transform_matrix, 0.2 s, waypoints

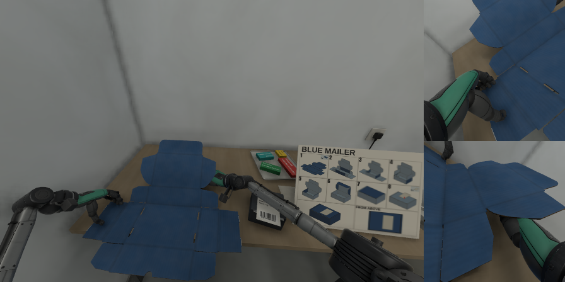R 646 -45 743, 26 27 -93, 65 67 37, 28, tips 56 104 75, 26 140 101, 4 153 102, -17 145 97, -40 123 85. L 539 344 769, -6 -23 -97, -93 37 -3, 68, tips 16 -7 124, 21 -91 125, 4 -89 125, -13 -92 121, -28 -92 108. Base. Camera 163 -12 1289, 86 -9 -50, -9 -100 1
right matrix: -0.718 0.645 0.259 0.646 0.696 0.666 0.270 -0.045 0.002 0.374 -0.927 0.743; gripper: 0.028; thumb: 0.056 0.104 0.075; index: 0.026 0.140 0.101; middle: 0.004 0.153 0.102; ring: -0.017 0.145 0.097; little: -0.040 0.123 0.085
left matrix: -0.366 -0.929 -0.055 0.539 -0.901 0.369 -0.229 0.344 0.234 -0.034 -0.972 0.769; gripper: 0.068; thumb: 0.016 -0.007 0.124; index: 0.021 -0.091 0.125; middle: 0.004 -0.089 0.125; ring: -0.013 -0.092 0.121; little: -0.028 -0.092 0.108
base: 0.000 0.000 0.000

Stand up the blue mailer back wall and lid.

right matrix: -0.742 0.622 0.249 0.641 0.670 0.691 0.271 -0.041 -0.004 0.368 -0.930 0.750; gripper: 0.029; index: 0.027 0.143 0.097
left matrix: -0.368 -0.928 -0.065 0.534 -0.897 0.372 -0.238 0.344 0.245 -0.029 -0.969 0.750; gripper: 0.086; thumb: 0.010 0.009 0.122; index: 0.021 -0.090 0.126; middle: 0.003 -0.094 0.126; ring: -0.013 -0.093 0.122
